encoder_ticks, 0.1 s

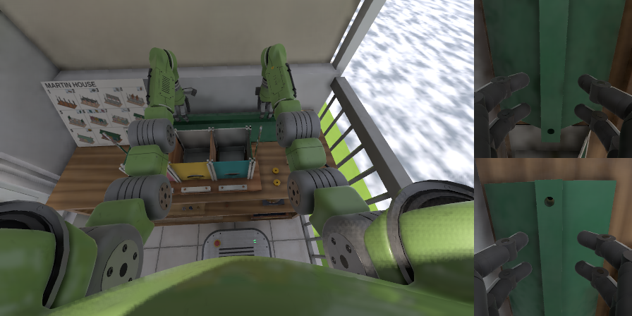R joints -3 49 34 19 135 127 -42, 688 -166 112, 0 0 -100, -100 0 0, 50, tips 19 -33 147, 18 33 147, -18 32 146, -18 -33 147. L joints 3 50 29 25 133 130 130, 690 228 110, 0 0 -100, -100 0 0, 50, tips 19 33 146, 18 -33 147, -18 -33 147, -18 33 147. Torso joints 626. Base. Camera 103 -3 676, 50 -3 -87, -5 -100 0
2014,2608,2436,2259,3579,3496,1568,50,19,-33,147,18,33,147,-18,32,146,-18,-33,147,2081,2619,2376,2327,3565,3524,3529,50,19,33,146,18,-33,147,-18,-33,147,-18,33,147,626,0,0,2048

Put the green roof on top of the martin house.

2015,2610,2430,2260,3582,3491,1570,50,19,-33,147,18,33,147,-18,33,147,-18,-33,147,2080,2621,2370,2328,3568,3519,3533,50,19,33,146,18,-33,146,-18,-33,146,-18,32,147,626,0,0,2048
